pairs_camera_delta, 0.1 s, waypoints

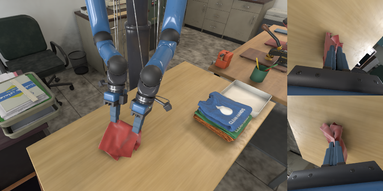R -121 96 687, -11 94 32, 44 -24 87, 2. L -27 132 652, -24 90 37, -38 26 -89, 7. Base. Camera 650, 0 -75 -66

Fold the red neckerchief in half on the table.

R: position x=+18 y=-10 z=+33 rotation rx=+2.5 ry=+0.7 rz=-1.1 grip=-2 | L: position x=+18 y=-10 z=+34 rotation rx=+2.5 ry=+1.0 rz=-0.8 grip=-3 | base forward=+0 left=+0 turn_left=-0.1
